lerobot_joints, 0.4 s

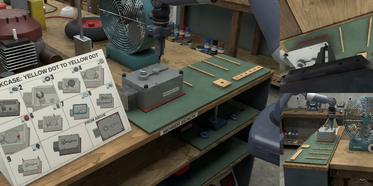R joints 4 48 55 1 78 9, 631 -32 160, -1 1 -100, -22 -98 -1, 12. Torso joints 528. Base. Camera -48 1046 653, 52 -71 -48, -81 -59 0
{"j1.pos": 3.5, "j2.pos": 48.3, "j3.pos": 54.5, "j4.pos": 0.7, "j5.pos": 77.5, "j6.pos": 9.1, "grip.pos": 11, "t1.pos": 528.0, "forward.pos": 0.0, "left.pos": 0.0, "turn_left.pos": 0.0}

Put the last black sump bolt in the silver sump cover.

{"j1.pos": 3.0, "j2.pos": 49.1, "j3.pos": 54.7, "j4.pos": 0.8, "j5.pos": 76.6, "j6.pos": 9.5, "grip.pos": 0, "t1.pos": 528.0, "forward.pos": 0.0, "left.pos": 0.1, "turn_left.pos": 0.0}
